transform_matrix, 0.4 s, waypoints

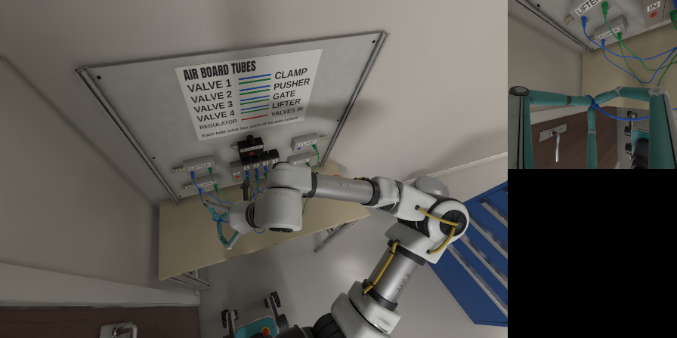R 463 30 295, 40 52 -75, -46 -60 -66, 9, tips 0 -9 167, 11 4 167, -11 5 167. Base. Head -16 53. Camera 219 -27 864, 57 -17 -80, -28 -96 0
matrix: 0.797 -0.457 0.395 0.463 -0.604 -0.600 0.524 0.030 -0.002 -0.656 -0.754 0.295; gripper: 0.009; thumb: 0.000 -0.009 0.167; index: 0.011 0.004 0.167; middle: -0.011 0.005 0.167
base: 0.000 0.000 0.000
head: -0.287 0.929

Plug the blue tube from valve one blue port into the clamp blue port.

matrix: 0.567 -0.600 0.565 0.484 -0.824 -0.409 0.392 -0.132 -0.004 -0.688 -0.726 0.358; gripper: 0.000; index: -0.002 0.003 0.160; middle: 0.002 0.003 0.159
head: -0.288 0.931
